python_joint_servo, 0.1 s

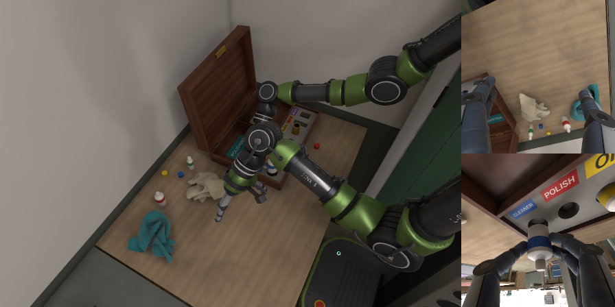R joints -8 24 48 52 -76 123, 509 -33 82, -47 26 -84, -48 -88 0, 30, tips 0 -23 145, 12 24 146, -12 24 146. L joints -11 2 104 -39 -94 -111, 497 212 199, 0 0 -100, 42 91 0, 126, tips 0 75 145, 12 -74 147, -12 -74 147. Torso joints 816. Base. Camera 285 592 983, 32 -52 -79, -87 -49 -3
right.servo_j([-0.136, 0.419, 0.845, 0.904, -1.324, 2.150])
right.gripper.move(0.030)
right.move_thumb(0.000, -0.023, 0.145)
right.move_index(0.012, 0.024, 0.146)
right.move_middle(-0.012, 0.024, 0.146)
left.servo_j([-0.188, 0.039, 1.813, -0.676, -1.635, -1.936])
left.gripper.move(0.126)
left.move_thumb(0.000, 0.075, 0.145)
left.move_index(0.012, -0.074, 0.147)
left.move_middle(-0.012, -0.074, 0.147)
torso.move(0.816)
base.move(0.000, 0.000, 0.000)

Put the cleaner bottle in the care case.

right.servo_j([-0.136, 0.419, 0.845, 0.903, -1.322, 2.149])
right.gripper.move(0.015)
right.move_thumb(0.000, -0.011, 0.141)
right.move_index(0.012, 0.015, 0.144)
right.move_middle(-0.012, 0.014, 0.143)
left.servo_j([-0.187, 0.040, 1.812, -0.676, -1.634, -1.936])
